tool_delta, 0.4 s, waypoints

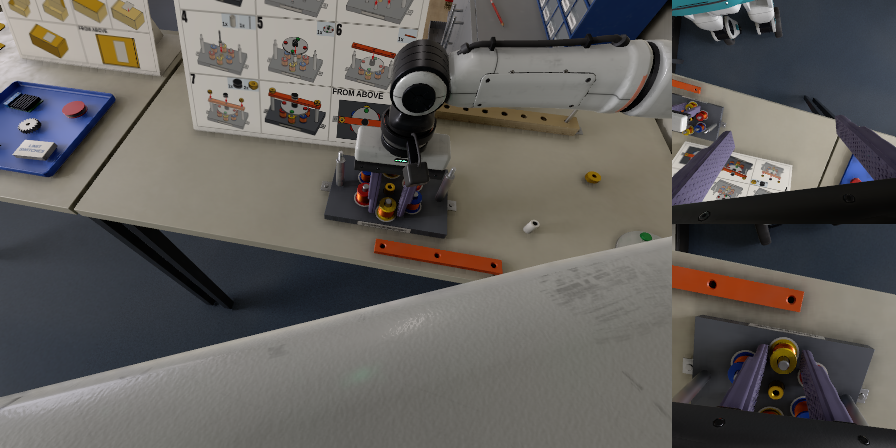R 94 472 310, 0 100 0, -99 0 15, 41. L -262 28 207, 0 100 0, -97 0 -24, 128. Base. Head -14 60. Camera 510, 0 87 50, 100 0 0

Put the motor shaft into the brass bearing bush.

R493494469500500500500 L500500500 B500500500 E503498
